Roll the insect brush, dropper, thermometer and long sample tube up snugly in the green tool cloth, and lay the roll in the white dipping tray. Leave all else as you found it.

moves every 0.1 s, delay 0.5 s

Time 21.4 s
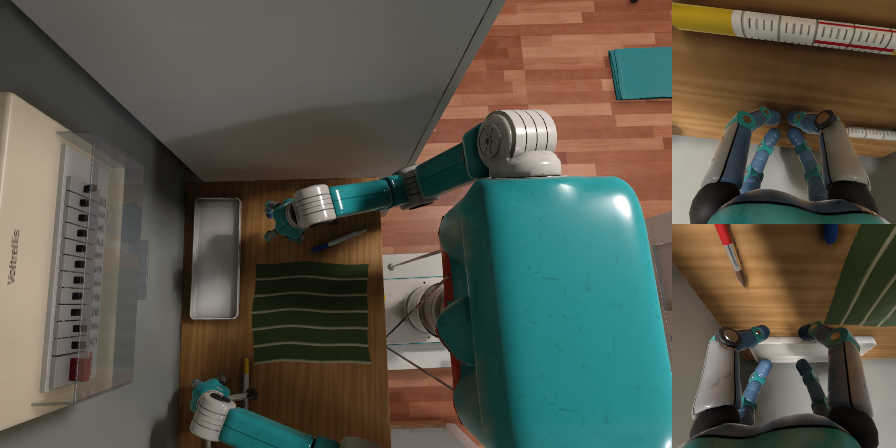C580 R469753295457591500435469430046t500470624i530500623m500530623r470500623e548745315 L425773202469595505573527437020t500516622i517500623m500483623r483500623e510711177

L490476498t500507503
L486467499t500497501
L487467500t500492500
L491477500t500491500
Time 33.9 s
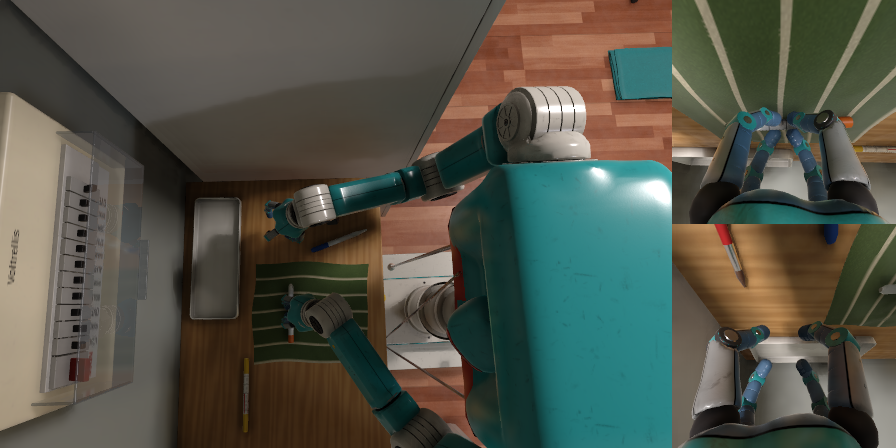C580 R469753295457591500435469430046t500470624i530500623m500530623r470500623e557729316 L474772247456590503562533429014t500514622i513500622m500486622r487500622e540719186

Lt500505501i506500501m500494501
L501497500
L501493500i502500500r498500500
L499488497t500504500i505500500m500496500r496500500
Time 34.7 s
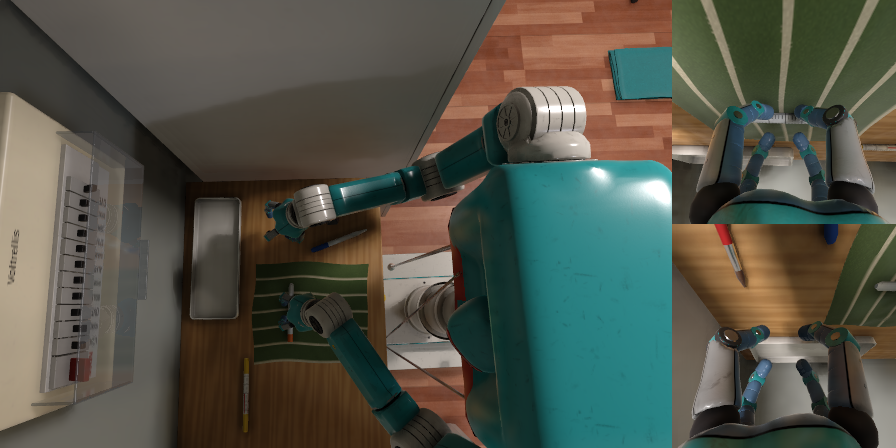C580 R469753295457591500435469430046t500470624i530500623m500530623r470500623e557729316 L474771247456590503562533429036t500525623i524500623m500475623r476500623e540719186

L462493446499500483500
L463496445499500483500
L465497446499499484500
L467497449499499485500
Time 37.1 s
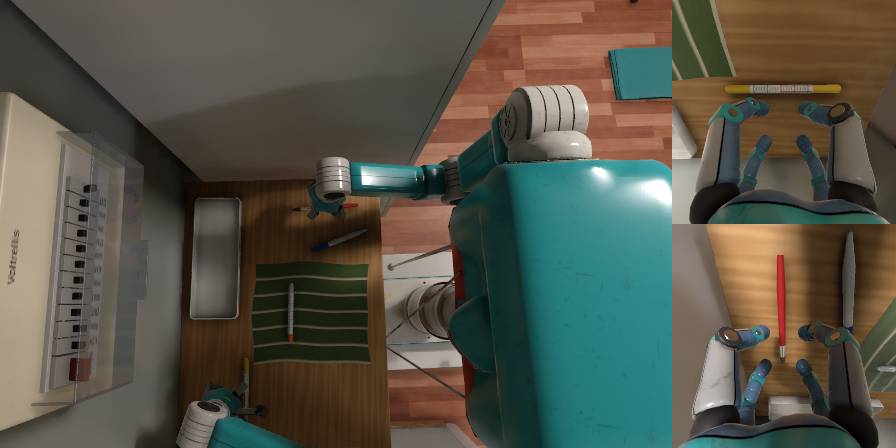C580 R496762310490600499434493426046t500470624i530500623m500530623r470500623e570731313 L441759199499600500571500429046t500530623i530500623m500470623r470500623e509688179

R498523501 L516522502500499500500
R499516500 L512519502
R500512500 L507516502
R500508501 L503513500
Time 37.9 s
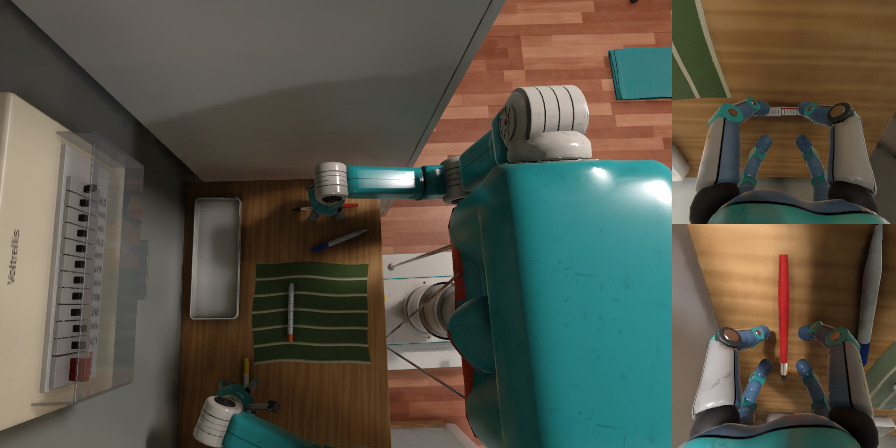C580 R495772310491600499434494425046t500470624i530500623m500530623r470500623e571731314 L446768199499600500571500430046t500530623i530500623m500470623r470500623e513695177

hold
Rt500509500i493500501m500492501r507500501 Lt500492500i492500500m500508500r508500500
Rt500512500i489500501m500489501r511500501 Lt500488500i488500500m500512500r511500500
R500500500t500513500i488500500m500488500r512500500 Lt500488500i488500500m500512500r512500500
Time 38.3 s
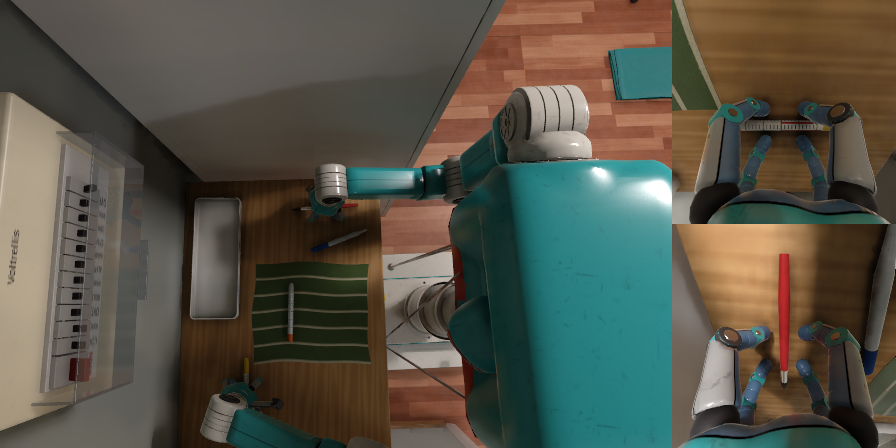C580 R495774310491600499434494425046t500471623i530500623m500530623r470500623e571731314 L447774199499600500571500430046t500530623i530500623m500470623r470500623e512693181

R500500500t500506499i488500499m500493499r509500499 Lt500494500i491500500m500509500r509500500
Rt500505499i494500499m500493499r507500499 Lt500495498i493500497m500507497r508500497
Rt500501500i497500500m500497500r503500500 Lt500489495i485500493m500515493r515500493
Rt500507497i492500496m500491496r509500496 Lt500483491i478500487m500522487r522500487
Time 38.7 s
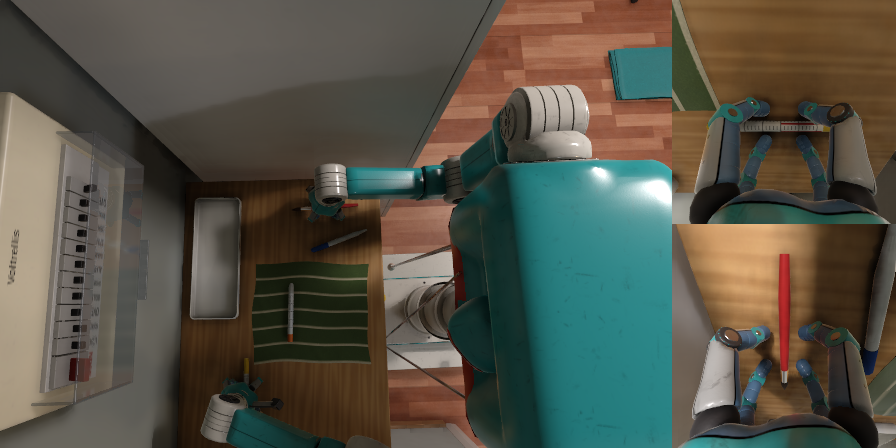C580 R495774310491600500434494425043t500472624i529500623m500529623r471500623e571731314 L446774199499600500571500430043t500528623i529500623m500471623r471500623e512692182

Rt500512494i483500491m500483491r516500491 Li479500488m500521488r521500488
Rt500516490i478500486m500478486r522500486 Lr518500489
Rt500515491m500481488r519500488 Li484500491m500515491r515500491
Ri480500488
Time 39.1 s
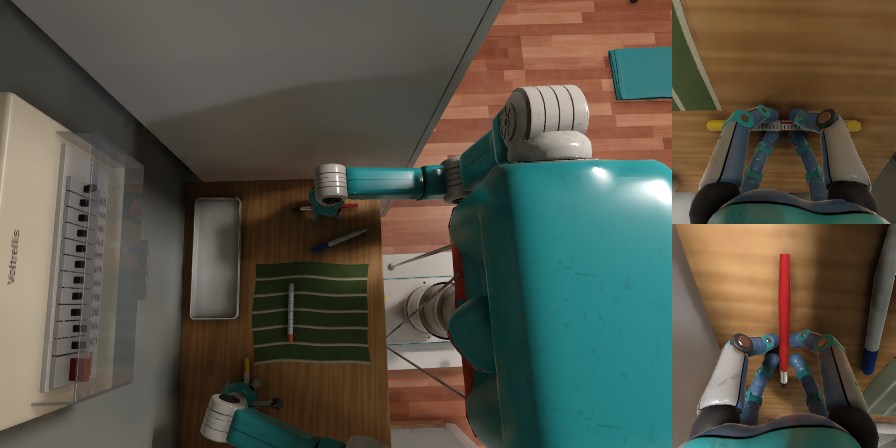C580 R495774310491600499434494425020t500484623i516500623m500518623r483500623e571731314 L446774199499600500571500430020t500517623i517500623m500483623r483500623e512692182

hold
Ri481500488
hold
hold
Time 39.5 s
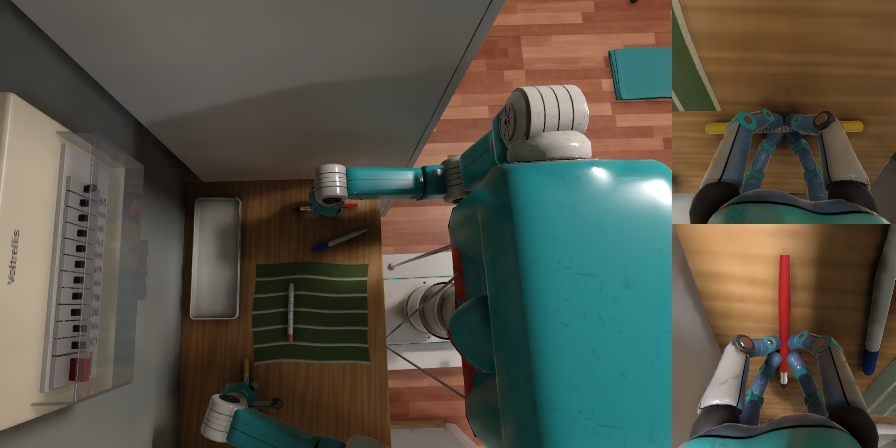C580 R495775310491600499434494425013t500487622i514500622m500513622r487500622e571731314 L446774199499600500571500430008t500511621i511500620m500490620r490500620e512692182

R501494500
R500487499 Li482500488m500517490
R499475492501496501500
R498467484502491502500
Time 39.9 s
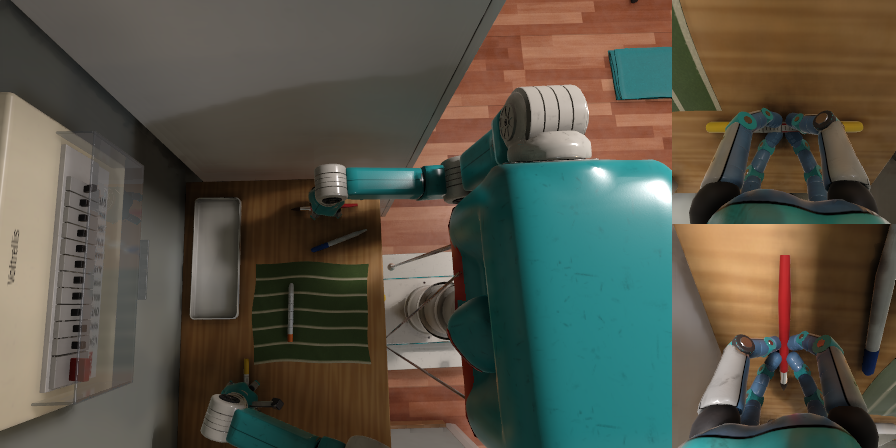C580 R495775310491600499434494425013t500487622i514500621m500513621r487500621e571731314 L446774199499600500571500430010t500512621i512500621m500488620r488500620e512692182

R496473475503484504500
R494483468505478505500
R493494462506475506500
R492500459506474507500e493499496
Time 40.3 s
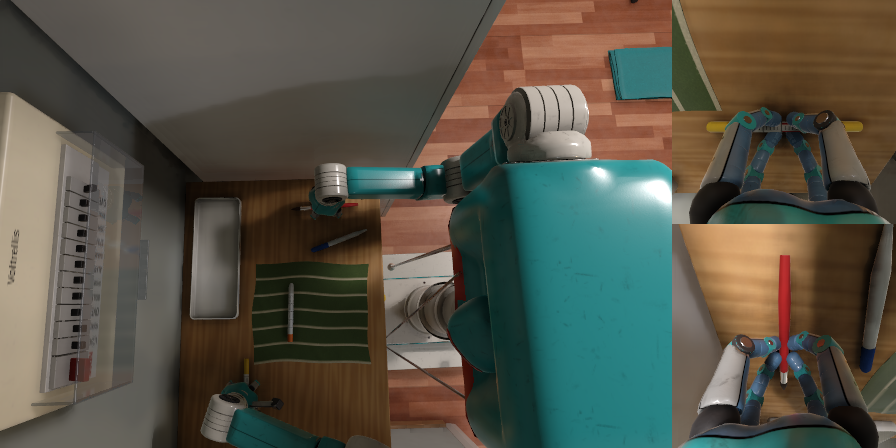C580 R495772310491600499434494425013t500487622i514500621m500513621r487500621e571731314 L446774199499600500571500430013t500513622i513500622m500487621r487500621e512692182

R492502457506473507500
R492501456506472507500
R493501457506473507500
R493500457505473507500
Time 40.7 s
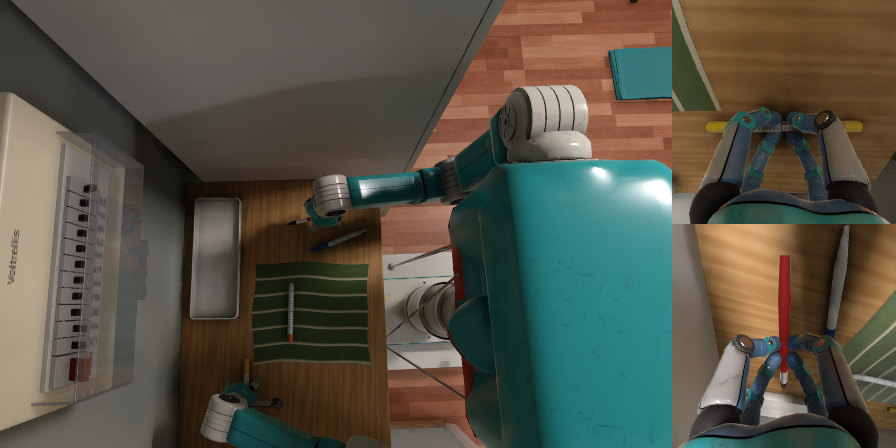C580 R493762300486599502453495412013t500487622i514500621m500513621r487500621e568731314 L446774199499600500571500430013t500513622i513500621m500487621r487500621e512692182

R492500457505472507500
R492500458506473507500
R492500459506473507500
R493501460506473506500e482494490
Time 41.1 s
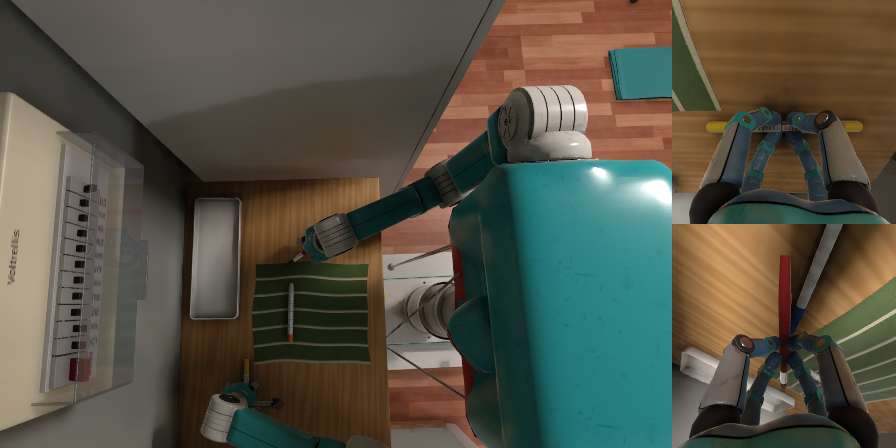C580 R489763282475597504491501400013t500487622i514500621m500513621r487500621e564730313 L446774199499600500571500430013t500513622i513500621m500487621r487500621e512692182

R493503462505474506500
R493506466505476506500
R494511478503485504500i481499489m501482489r518499489
R496515489
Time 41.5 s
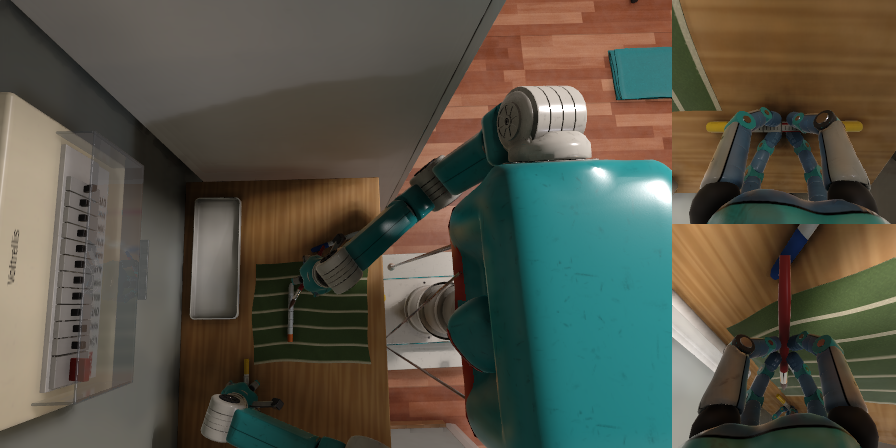C580 R484764264465594500531512406013t500487622i514500621m500513621r487500621e556728311 L446774199499600500571500430013t500513622i513500621m500487621r487500621e512692182

R498515496 Lt500486491
R498511500t500511494i485499492m501486492r514499492
Rt500504498i495500498m500495498r505500498
R500498501t500499500i501500500m500501500r499500500
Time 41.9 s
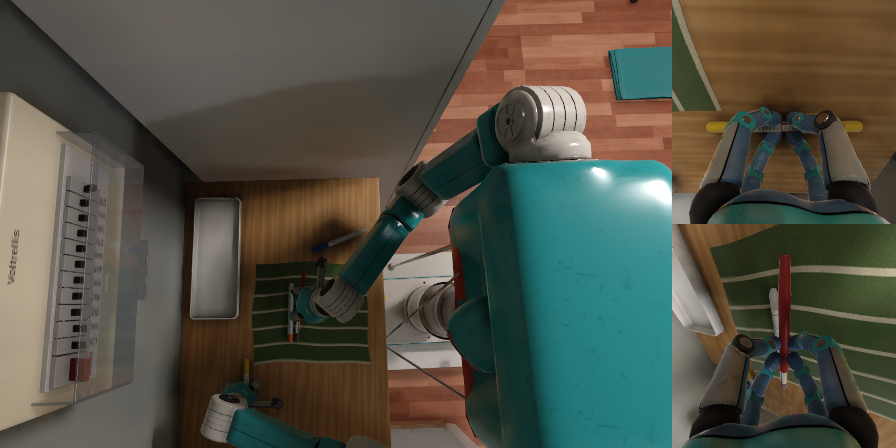C580 R480766248458590493562524426013t500487622i514500621m500513621r487500621e547725308 L446774199499600500571500430013t500513622i513500621m500487621r487500621e512693182

R500496500t500498500i502500500m500502500r498500500
R500495500t500497500i503500500m500503500r496500500
R501492500t500497499i503500499m500505500r495500500
R502487502t500496500i504500500
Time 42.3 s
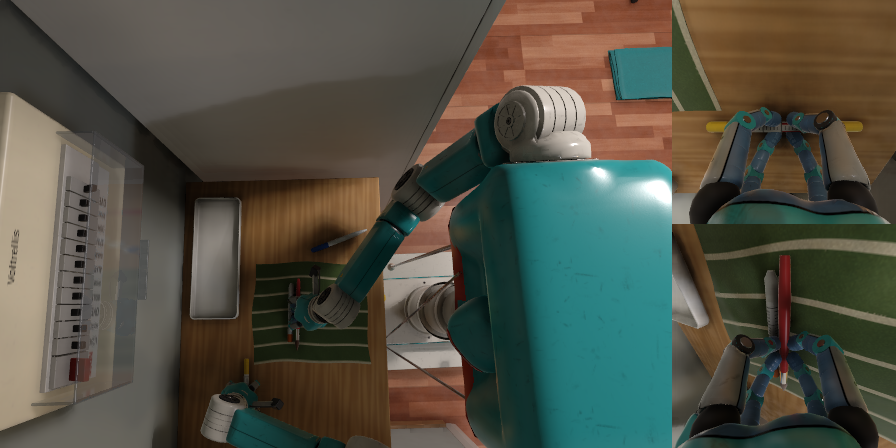C580 R479773245457590492566525429013t500487622i514500621m500513621r487500621e546725306 L446774199499600500571500430013t500513622i513500621m500487621r487500621e512693182

R508477513t500488501i511500501m500512501r488500501 L501494500
R515469523500502499500m500511501 L501488501
R516477526498510497500i508500501m500509501r491500501 L504479504500500501500
R512490523496518494500t500497500m500505501r495500501 L507471507500500502500
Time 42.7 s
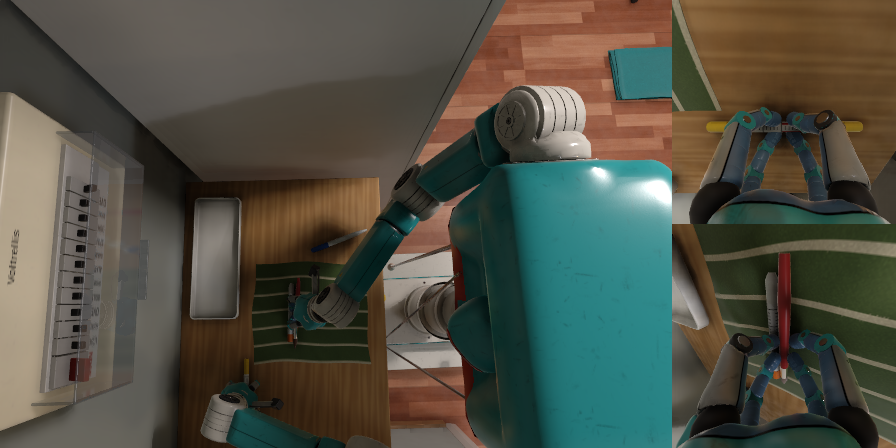C580 R478773245457590492565525429018t500484622i517500622m500515622r485500621e546724306 L446774199499600500571500430013t500513621i513500621m500487621r487500621e512693182

R511497523495522493500i502500500 L513473514500500504500
R513498525495523492500t500499500e520506498 L522482526500500508500
R515499528495524492500i501500500e522506498 L531490537500501511500
R516499530495525491500e522505499 L537495545500501513500e531529499
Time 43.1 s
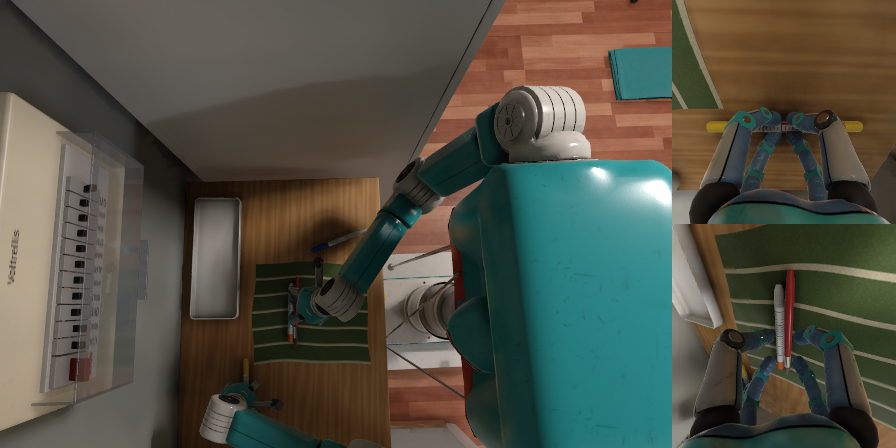C580 R482764250457590492565524428037t500474623i525500623m500524622r476500622e548726311 L446772199499600500571500430013t500513621i513500621m500487621r487500621e513694180

R517499532494526491500e522504499 L538499550500501514500
R517500534494528491500e523504498 L540502553500501515500
R517500534494528491500 L540503552500501515500
R518499533494527490500 L539506551500501514500
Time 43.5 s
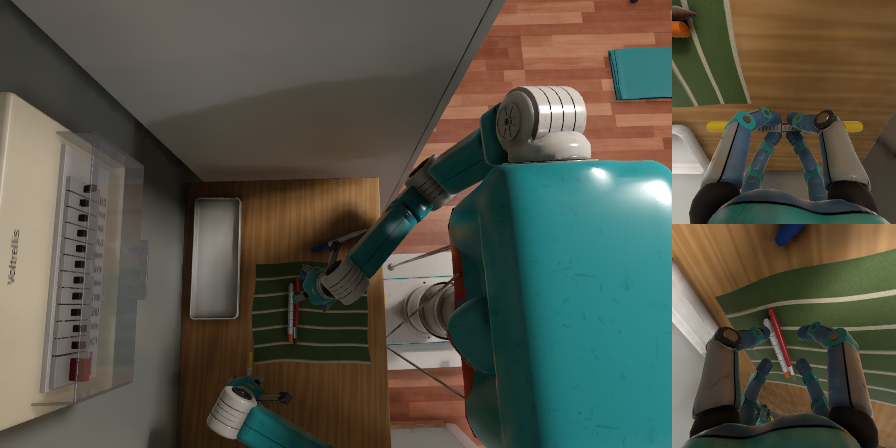C580 R487762260465594497542513410045t500471623i529500623m500529623r471500623e555728312 L452762206492600500571505430013t500513621i513500621m500487621r487500621e521705172

R518499531494526491500 L533509546500500512500
R515499525496521493500 L519513528500500508500
R511499520497516494500 L507516510
R505499510499509497500 L499515500t500485491i481501488m501518490r517501491
